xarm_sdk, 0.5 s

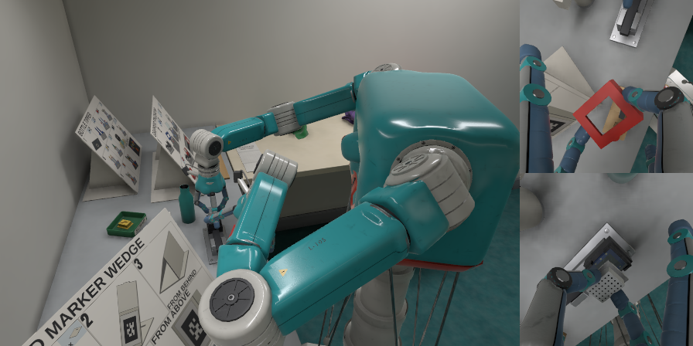R 507 -57 103, 1 -2 -100, -90 -44 0, 18, tips 0 -16 122, 80 0 120, 0 15 122, -85 0 118. L 365 147 193, 39 -16 -91, -5 -99 15, 47, tips 0 30 122, 83 0 119, 0 -30 122, -75 0 122. Base. Camera 187 755 716, 18 -85 -50, -98 -20 -1
right.set_servo_cartesian([506.8, -57.0, 103.5, 179.9, -1.0, -63.9])
right.set_gripper_position(121)
right.move_thumb(0.0, -16.4, 122.5)
right.move_index(80.0, 0.0, 120.2)
right.move_middle(0.0, 15.0, 122.5)
right.move_ring(-84.8, 0.0, 117.7)
left.set_servo_cartesian([365.0, 147.3, 192.7, 170.6, -23.1, 1.0])
left.set_gripper_position(315)
left.move_thumb(0.0, 29.9, 122.1)
left.move_index(82.8, 0.0, 118.9)
left.move_middle(0.0, -30.2, 122.2)
left.move_ring(-74.7, 0.0, 121.5)
base.move(0.0, 0.0, 0.0)

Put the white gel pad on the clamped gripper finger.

right.set_servo_cartesian([506.5, -56.4, 99.4, 180.1, -1.0, -64.0])
right.set_gripper_position(23)
right.move_thumb(0.0, -3.8, 115.8)
right.move_index(79.7, 0.0, 120.3)
right.move_middle(0.0, -3.4, 112.2)
right.move_ring(-85.3, 0.0, 117.3)
left.set_servo_cartesian([364.9, 147.8, 192.5, 170.6, -23.1, 1.0])
left.set_gripper_position(214)
left.move_thumb(0.0, -4.2, 102.1)
left.move_index(84.8, 0.0, 117.0)
left.move_middle(0.0, 16.7, 87.2)
left.move_ring(-74.8, 0.0, 121.5)
base.move(0.1, 0.0, 0.0)
